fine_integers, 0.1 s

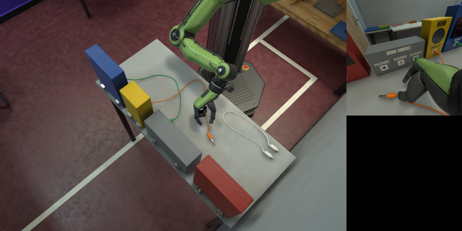R 449 -452 66, 59 -7 -80, -26 -96 -10, 16, tips 15 25 124, 15 69 125, 6 43 74, -10 40 66. Camera 814 -713 1029, -42 14 -90, 37 93 -3
44859,-45166,6572,-29337,4413,-9833,1581,1494,2521,12418,1501,6855,12507,600,4349,7414,-1003,4018,6612

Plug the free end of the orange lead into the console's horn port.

43926,-46058,5965,-30291,1593,-9245,1569,1494,2505,12409,1486,6793,12501,590,4362,7438,-1003,4029,6632
